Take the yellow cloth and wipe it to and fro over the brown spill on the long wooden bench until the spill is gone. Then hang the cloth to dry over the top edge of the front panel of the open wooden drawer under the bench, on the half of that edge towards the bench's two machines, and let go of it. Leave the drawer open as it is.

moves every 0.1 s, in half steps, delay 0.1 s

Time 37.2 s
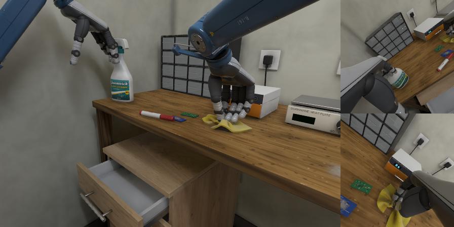C518 R545555403502600502570497572000t523562674i530582679m505577677r482574672l461577655e544468271 L434516446500600500430500428136t521515675i530352677m506351678r482350673l460353646e345533387

R447502457
R445504453
R440504453
R442504454
R445506456
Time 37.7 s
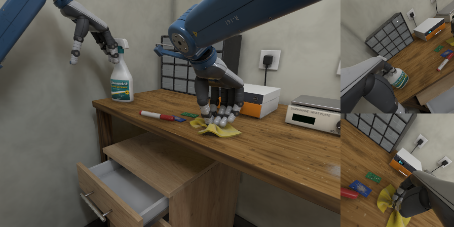C518 R534556394503600503570496571000t523563674i530582679m505577677r482574672l461577655e545470264 L434515446500600500430500428136t521515675i530352677m506351678r482350673l460353646e345533387

R451506462
R457504467
R469502474
R481502482
R493502496
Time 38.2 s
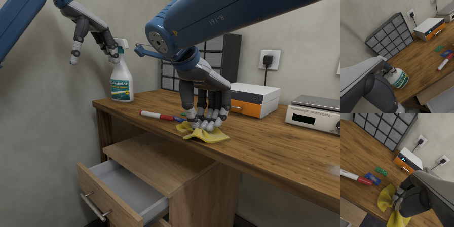C518 R523556385503600503570496572000t523563674i530582679m505577677r482574672l461577655e545472259 L434515446500600500430500428136t521515675i530352677m506351678r482350673l460353646e345533387

R506502506
R518502519
R532500531
R544500539
R546500543
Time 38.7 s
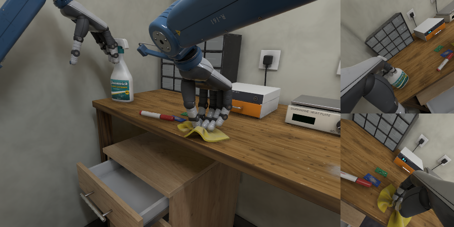C518 R525556388502600502570497572000t523562674i530582679m505577677r482574672l461577655e545471262 L434515445500600500430500428136t521515675i530352677m506351678r482350673l460353646e345533387

R544502542
R538502537
R530500527
R519500515
R506502499
